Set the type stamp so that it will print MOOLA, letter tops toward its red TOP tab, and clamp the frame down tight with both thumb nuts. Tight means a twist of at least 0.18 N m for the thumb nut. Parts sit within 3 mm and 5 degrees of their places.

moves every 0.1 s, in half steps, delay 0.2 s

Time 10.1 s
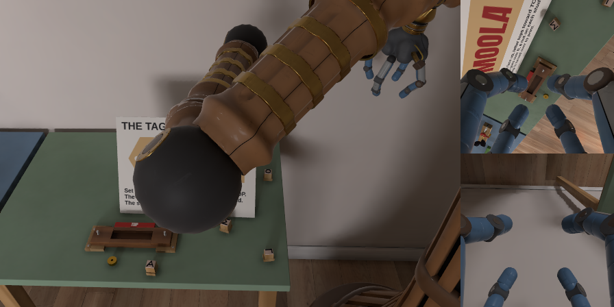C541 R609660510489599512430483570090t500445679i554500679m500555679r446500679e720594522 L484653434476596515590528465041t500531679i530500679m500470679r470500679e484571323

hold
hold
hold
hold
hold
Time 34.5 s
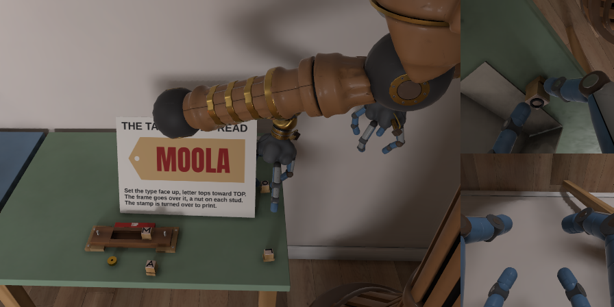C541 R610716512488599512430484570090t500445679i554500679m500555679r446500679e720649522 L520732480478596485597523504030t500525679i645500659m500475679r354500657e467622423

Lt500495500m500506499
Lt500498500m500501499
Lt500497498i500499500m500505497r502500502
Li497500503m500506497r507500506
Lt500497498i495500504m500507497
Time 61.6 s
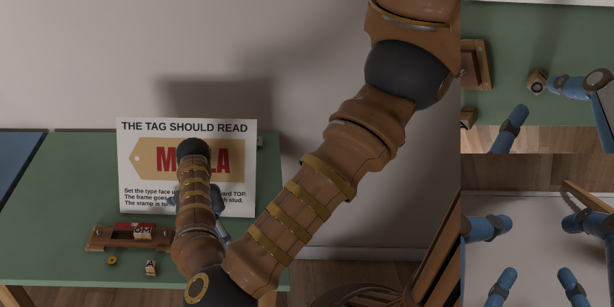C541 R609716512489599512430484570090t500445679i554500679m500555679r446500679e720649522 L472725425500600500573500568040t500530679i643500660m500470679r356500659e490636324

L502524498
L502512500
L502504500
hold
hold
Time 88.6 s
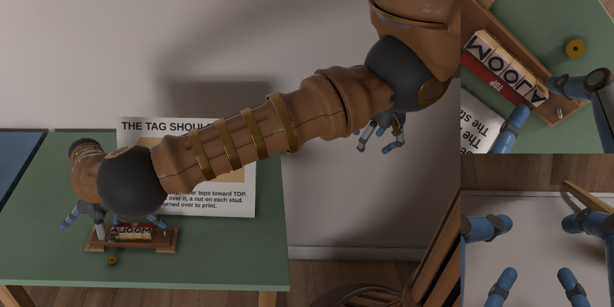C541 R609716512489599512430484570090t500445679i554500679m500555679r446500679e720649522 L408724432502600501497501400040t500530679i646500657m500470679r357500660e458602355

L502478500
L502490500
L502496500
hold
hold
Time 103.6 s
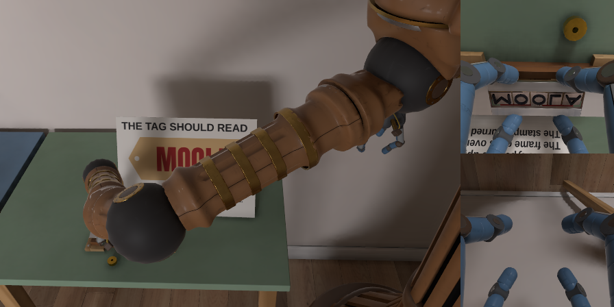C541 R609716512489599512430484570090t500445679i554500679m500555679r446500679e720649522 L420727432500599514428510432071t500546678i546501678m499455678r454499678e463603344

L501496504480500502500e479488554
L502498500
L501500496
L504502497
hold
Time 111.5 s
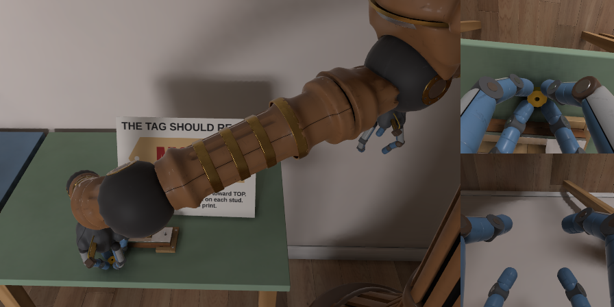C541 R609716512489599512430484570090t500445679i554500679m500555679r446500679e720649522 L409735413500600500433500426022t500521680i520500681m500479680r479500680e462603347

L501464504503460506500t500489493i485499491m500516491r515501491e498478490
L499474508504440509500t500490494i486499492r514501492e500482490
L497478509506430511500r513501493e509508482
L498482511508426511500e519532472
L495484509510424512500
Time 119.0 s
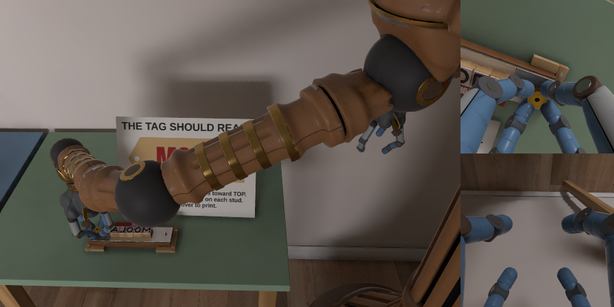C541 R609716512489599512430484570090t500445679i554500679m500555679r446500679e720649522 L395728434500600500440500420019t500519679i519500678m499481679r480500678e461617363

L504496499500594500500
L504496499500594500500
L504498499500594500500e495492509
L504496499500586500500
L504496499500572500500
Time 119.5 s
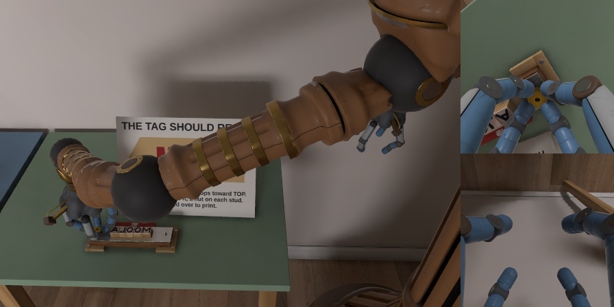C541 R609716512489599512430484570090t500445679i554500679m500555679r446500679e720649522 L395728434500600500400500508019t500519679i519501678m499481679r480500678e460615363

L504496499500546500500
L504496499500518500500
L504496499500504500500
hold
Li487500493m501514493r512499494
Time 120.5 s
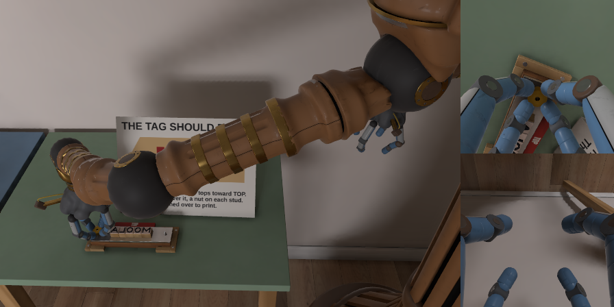C541 R609716512489599512430484570090t500445679i554500679m500555679r446500679e720649522 L395727433500600500405500532022t500521680i521501679m500480679r479500678e459613363

L502492502500412500500m500497500r498500500e532576496
L502496498500402500500t500502500i502500500e541596501
L501500496500400500500r499500501
L502500498498402500500t500501500r499500501
L502498500498404500500
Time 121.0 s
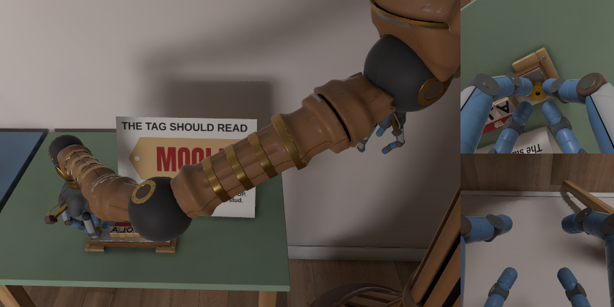C541 R609716512489599512430484570090t500445679i554500679m500555679r446500679e720649522 L395725434501600501415501447027t500523679i523501678m500477679r477500678e466629361

L504498499498406502500i501499500m500499500
L502498498498406502500
L502498500500404500500
L502498500500404500500e508518513
L502498500500406500500
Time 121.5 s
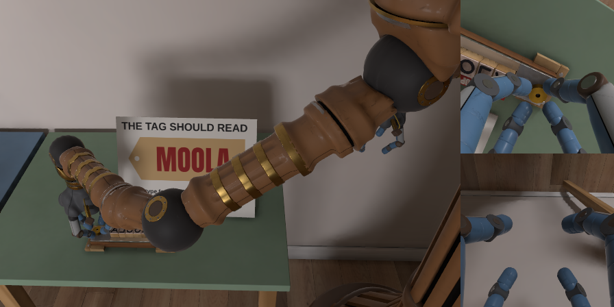C541 R609716512489599512430484570090t500445679i554500679m500555679r446500679e720649522 L395726434500600501492501400028t500524679i524500678m500476679r477500679e470636363

L502498500500406500500
L504498499498404500500e510520512
L504498501498404500500
L504496501500406500500
L502498500500406502500e513518514
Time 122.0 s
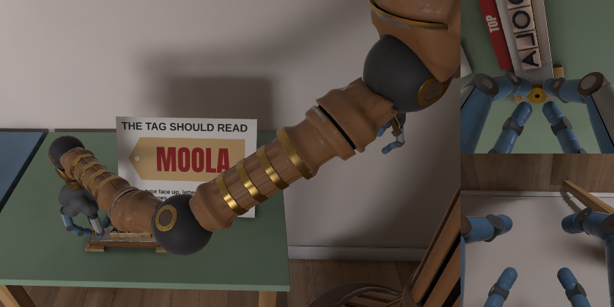C541 R609716512489599512430484570090t500445679i554500679m500555679r446500679e720649522 L395726434500600500575500434028t500524679i524500679m500476679r477500679e473642365

L502498498498404502500
L504498499500402500500
L504498501500400500500e511522518
L502498500500400500500
L502496500500400502500
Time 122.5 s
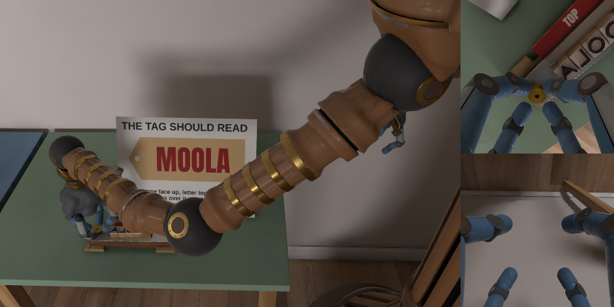C541 R609716512489599512430484570090t500445679i554500679m500555679r446500679e720649522 L395726434500600500597500523028t500524679i524500679m500476679r477500679e477648369

L504498499498400500500e512516520
L502498500498402500500
L502498500498402500500
L504500499500400502500e512518522
L504502501500400502500
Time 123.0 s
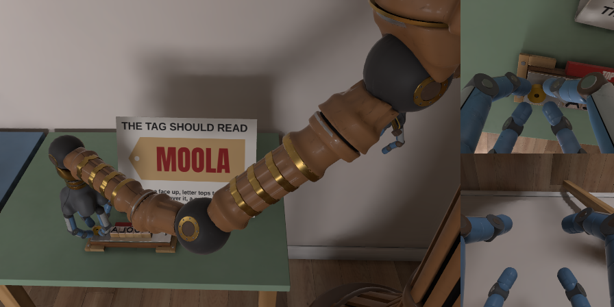C541 R609716512489599512430484570090t500445679i554500679m500555679r446500679e720649522 L395726434501600500544500590028t500524679i524500679m500476679r477500679e481654375

L502504500498402502500
L504506499498412500500e508510521
L502504500500430500500
L502502500500456500500
hold
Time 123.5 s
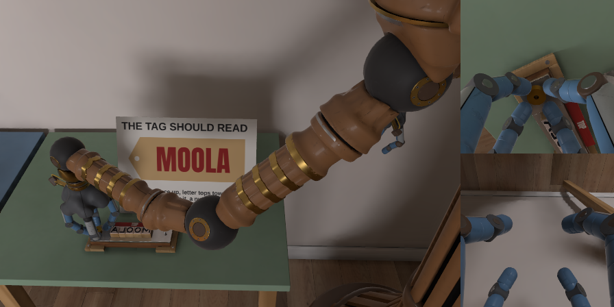C541 R609716512489599512430484570090t500445679i554500679m500555679r446500679e720649522 L395727434501600500457500590028t500524679i524500679m500476679r477500679e485658380

L502496500498498502500
hold
hold
L502498498t500495500i496500500m500504500r505500500
L502500498500502500500
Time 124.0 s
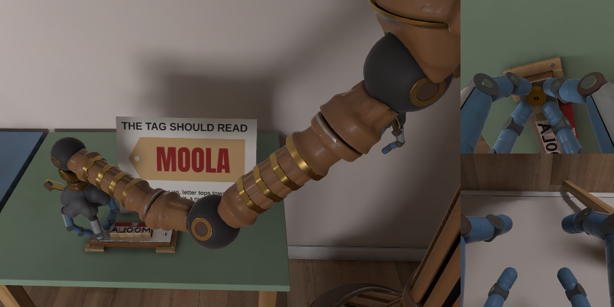C541 R609716512489599512430484570090t500445679i554500679m500555679r446500679e720649522 L395727434500600499453500588028t500524679i524500679m500476679r477500679e485658380

L502500500500510500500t500495500i496500500m500505500r505500500
L502498500500522500500t500500499i500501500m500505500r506500500
L504498499500548500500t500498499i497501499m500503499r504500498
L504498499500578500500t500494497i491501496m501508496r509499495e487486484
L502500500502594500500t500490495i486501492m501512492r513499492
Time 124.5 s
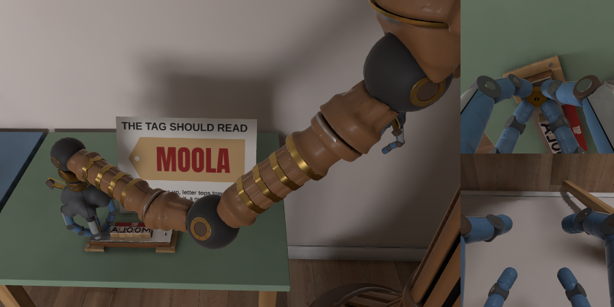C541 R609716512489599512430484570090t500445679i554500679m500555679r446500679e720649522 L395728434500600499473501596021t500521679i522500679m499480680r481501680e485658380

L502498500502598500500t500489494i484501491m501514491r514499491
L502498500500598500500t500490495m501514492r514499492e483478483
L502496500500598500500
L502496500502598500500
L502496500502598500500e481478485
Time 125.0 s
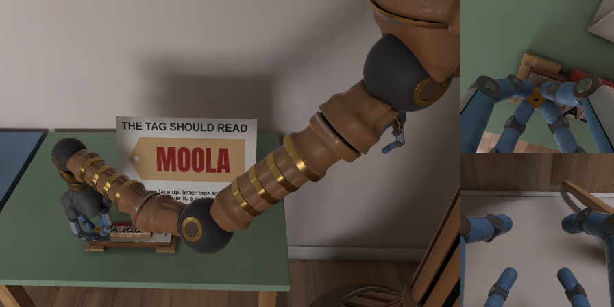C541 R609716512489599512430484570090t500445679i554500679m500555679r446500679e720649522 L395728434500600499562501579019t500519678i520499678m500480678r482500678e481653374

L502496500500596500500
L502496500500596500500
L502496500500598500500e481474487
L502496500500598500500
L502496502500598498500
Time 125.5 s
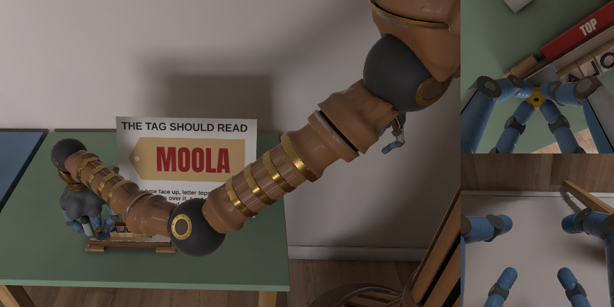C541 R609716512489599512430484570090t500445679i554500679m500555679r446500679e720649522 L395728433499600500599501486019t500519678i520499678m499480678r482500678e477647369

L504496501500598498500e483476493
L504496501502598500500
L504496501502598500500
L504496501500598500500e483474495
L504496501500598500500
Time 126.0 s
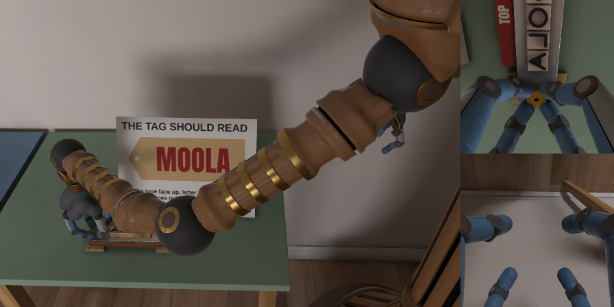C541 R609716512489599512430484570090t500445679i554500679m500555679r446500679e720649522 L395728433500600500545500411019t500519678i520499678m499480678r482501678e473642365

L504496501500596500500i486502493m503514492r514498492
L504496501500596500500e486476499
L506496501500594500500e479464498
L506496499500594498500
L506496499500594498500
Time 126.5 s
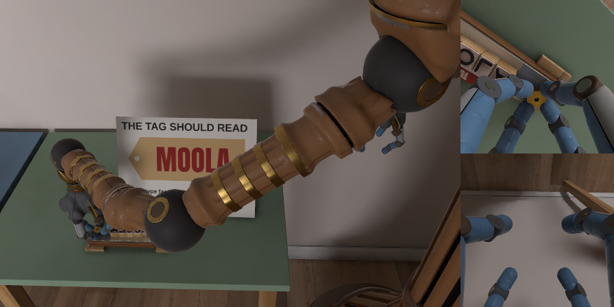C541 R609716512489599512430484570090t500445679i554500679m500555679r446500679e720649522 L395728434500600500464500407019t500519679i520500678m500481678r482500678e469634363

L506496499502594500500e487478498
L506496499502594500500
L506496499500592500500
L504496499500592500500e481468507
L504496501500594500500e467436510
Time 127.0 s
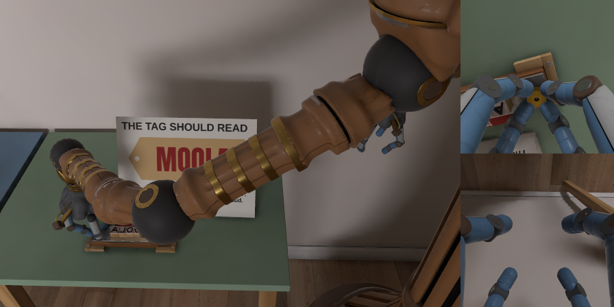C541 R609716512489599512430484570090t500445679i554500679m500555679r446500679e720649522 L395728434500600500402500481019t500519679i520500678m500481678r482500678e466628362

L504494499500586500500e470436511
L504494497500572500500m501513493r513499493
L504494497500546498500
L504494499502518498500
L504496499502504500500
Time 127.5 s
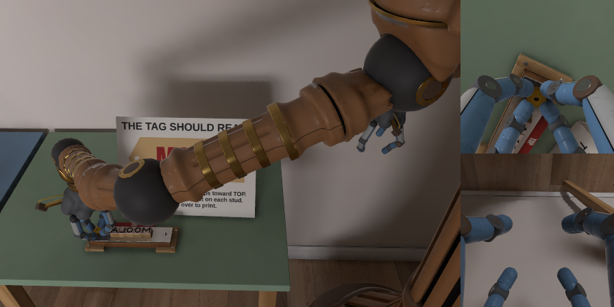C541 R609716512489599512430484570090t500445679i554500679m500555679r446500679e720649522 L395728434500600499410501544019t500519679i520501678m501481678r482500678e461617363

hold
Li486500493m500512494r512500494
L504494499500496500500t500495498i493500497m500506497r506500497
L504490499500492500500t500501500i500500501m501500500r500499500
L504488499500476500500i501500500m500499500r499500500e495492505
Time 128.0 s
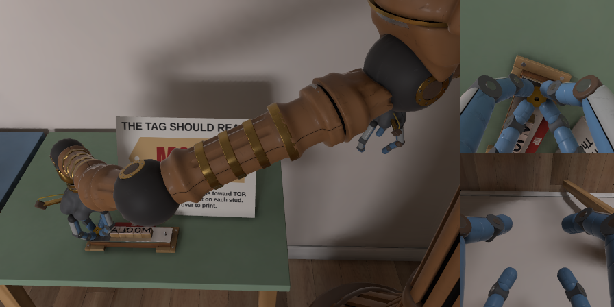C541 R609716512489599512430484570090t500445679i554500679m500555679r446500679e720649522 L395728434500600500410500544019t500519679i521501679m500481678r482500678e461617363

L502486500500452500500t500501499i501500499m500498499r498500499
L502488500500430500500t500501499i502499498m499498499r498500499e512530500
L504492499500412500500t500502500i502500499m500498500e533580502
L502496500500402500500t500502500i501500500r497500501e544600510
L502500498498402500500t500502500m500499501r497500501
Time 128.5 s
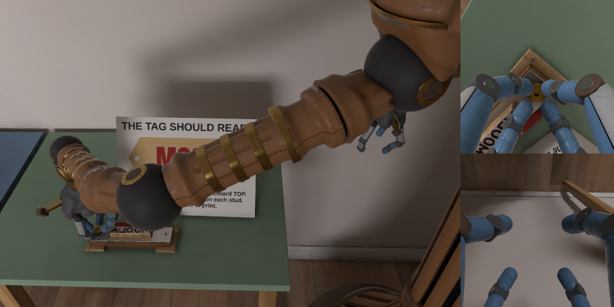C541 R609716512489599512430484570090t500445679i554500679m500555679r446500679e720649522 L395725434500600501400500493024t500522678i523501678m501478677r479500678e464624361

L504502497498402500500i500499501m499499501
L504498499498404500500m499499501
L502498500498406500500
L502498500500404500500m500499500
L504498499500404502500
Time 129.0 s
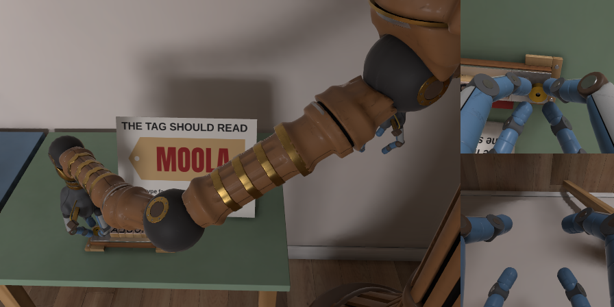C541 R609716512489599512430484570090t500445679i554500679m500555679r446500679e720649522 L395726434501600500447500415027t500524678i524500679m500477679r477500679e470637364

L504498499498406500500e510520512
L502498500500406500500
L502498500500404500500
L504498499498404500500e509518517
L504498499498406500500
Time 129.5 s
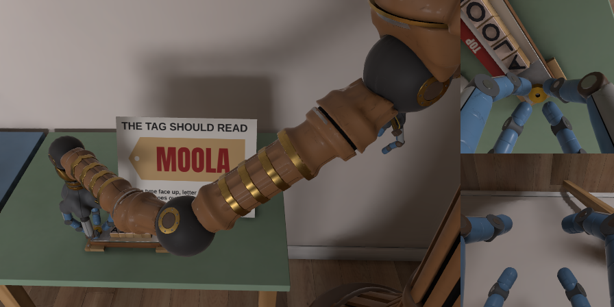C541 R609716512489599512430484570090t500445679i554500679m500555679r446500679e720649522 L395726434500600501546500411028t500524678i524500679m500476679r477500679e475644366

L502498500500404500500
L502498500500402500500e511518518
L504498501500400502500
L502496500498400502500
L504498499498400500500e510516523
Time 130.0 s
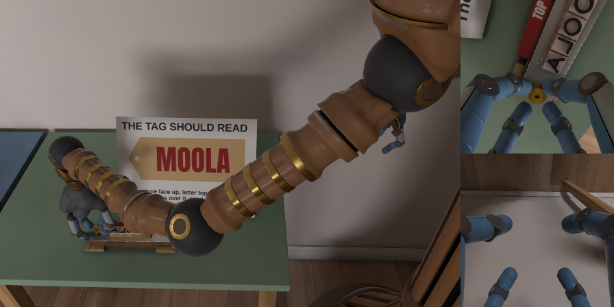C541 R609716512489599512430484570090t500445679i554500679m500555679r446500679e720649522 L395726434500600501597500477028t500524678i524500679m500476679r477500679e478650370

L502498500500400500500
L504498499500402500500
L502498500500402502500e510516523
L502498500498400502500
L502498500498400500500
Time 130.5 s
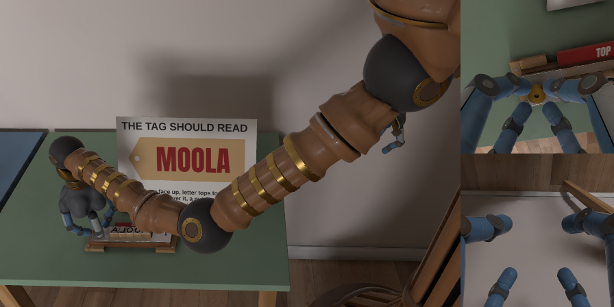C541 R609716512489599512430484570090t500445679i554500679m500555679r446500679e720649522 L395726434500600500574500567028t500524678i524500679m500476679r477500679e482655376

L504500501500402500500e510512523
L502502500500402502500
L504504499498400500500
L504506499498412500500e508508521
L502504500498432502500
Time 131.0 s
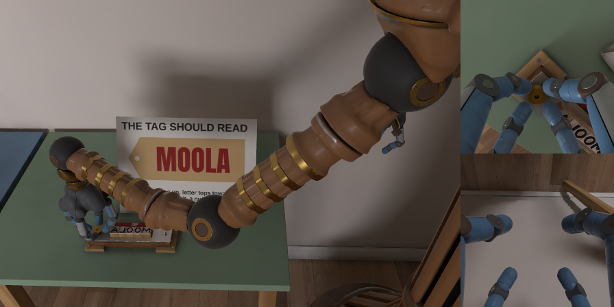C541 R609716512489599512430484570090t500445679i554500679m500555679r446500679e720649522 L395727434501600500477500597028t500524678i524500679m500476679r477500679e486659382

L502500498500460502500
L502498502500486500500
hold
L502498500
hold
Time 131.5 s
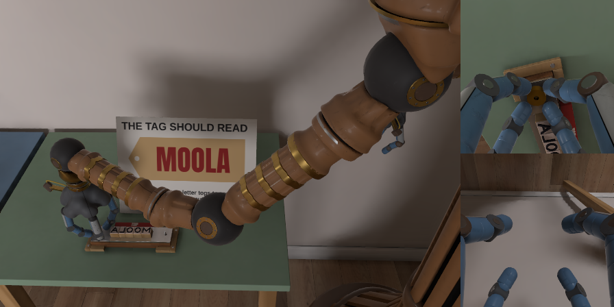C541 R609716512489599512430484570090t500445679i554500679m500555679r446500679e720649522 L395728434501600500453501588028t500524678i524500679m500476679r477500679e487660384

hold
Lt500497500i496500500m500503500r504500500
L502500500500504502500t500496500i495500500m500504500r505500500
L502500500500516502500t500496500i494500500m500504500
L504498499500532500500t500496500i499500499m500505500r505500500
L504498499500560500500t500500499i497500498m500501499r502500499
L502498500500586500500t500496498i491501496m501506497r507499497e485484482
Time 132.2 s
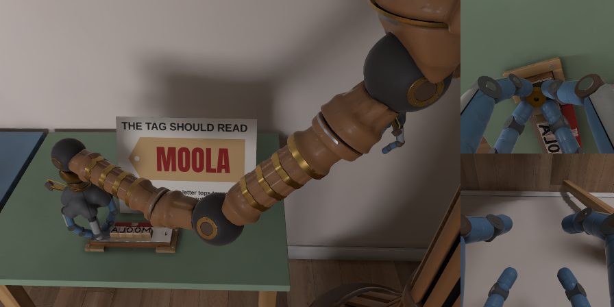C541 R609716512489599512430484570090t500445679i554500679m500555679r446500679e720649522 L395728434500600500462500592022t500520679i521499680m500479679r480500679e487660383

L502498500500596500500t500493496i485502493m501512493r511499493
L502498498502596498500t500490495i483502491m501515492r515499491
L502496500502598498500e482482481
L502496500500598500500m501513493r514499492
L502496500500598500500t500492496m502513493
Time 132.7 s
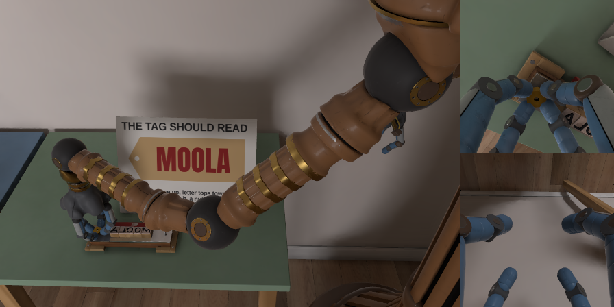C541 R609716512489599512430484570090t500445679i554500679m500555679r446500679e720649522 L395728434500600500544500590019t500519678i520499679m499480678r482501678e484657378

L502496500502598500500i484502492e483478483
L502496500502596500500r514498492
L504496499500596500500
L504496499500598500500e481476485
L504496499500598498500
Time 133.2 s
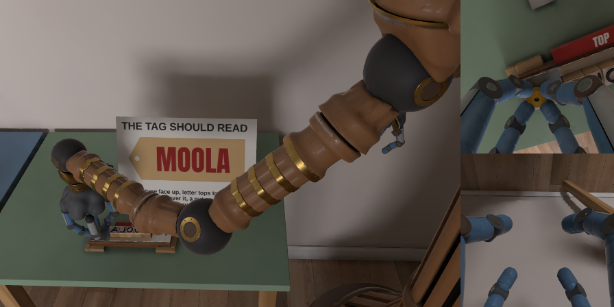C541 R609716512489599512430484570090t500445679i554500679m500555679r446500679e720649522 L395728433499600500600501507019t500519678i520499679m499480678r482500678e480652372

L504496499500598498500
L504496499502598500500
L504496501502598500500i485503492e481474487
L504496501500598500500
L504496499500598500500
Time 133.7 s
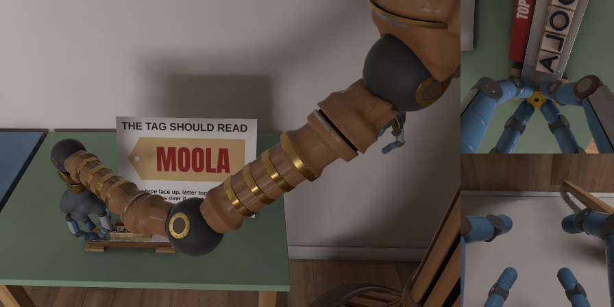C541 R609716512489599512430484570090t500445679i554500679m500555679r446500679e720649522 L395728433500600501570501429019t500519678i519499679m499480678r481500678e476646368

L504496499500598500500
L504496499500596500500e483474495
L504496499500596500500
L504496499500598500500
L504496499500596500500i485503492m503513493
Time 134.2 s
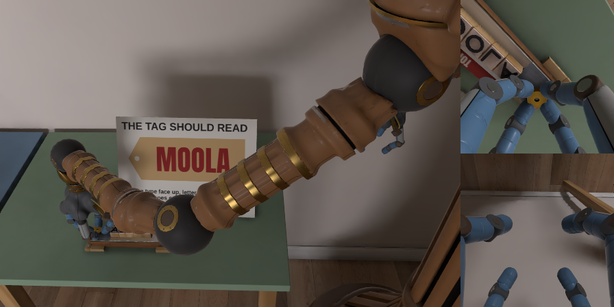C541 R609716512489599512430484570090t500445679i554500679m500555679r446500679e720649522 L395728434500600500473500404019t500519678i519500679m499480678r481500678e472639365

L504496501500594500500e481472497
L504494499500594500500e477462496
L504494499500594500500
L504496499500594500500e486474500
L504496501500594500500e474450501
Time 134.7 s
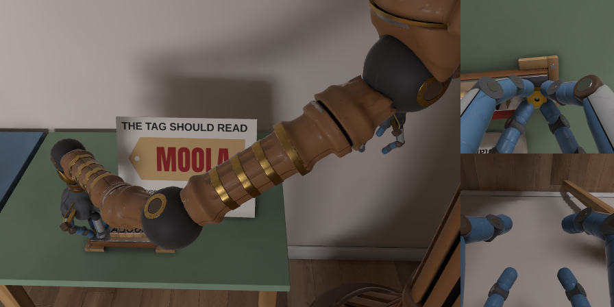C541 R609716512489599512430484570090t500445679i554500679m500555679r446500679e720649522 L395728434500600500411500455019t500519678i520500679m500481678r481500678e468632363

L504494499500590500500e464428504
L504494499502578500500e474446505
L504494499502560498500
L504494499500532500500
L502494500500510500500
